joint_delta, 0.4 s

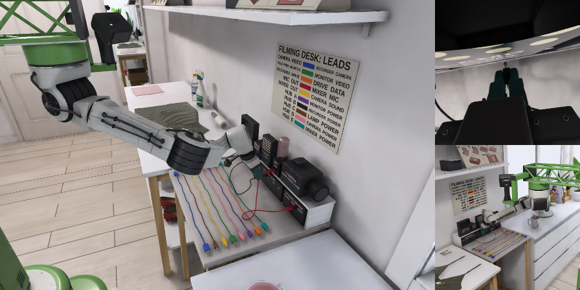R joints 46 74 -113 97 46 -59 69, 943 -12 849, 42 0 -91, 0 -100 0, 11. Torso joints 462. Base. Camera 473 -799 1492, 30 82 -48, 94 -35 -1

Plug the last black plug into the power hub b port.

R491500506483508504490489 B500500500
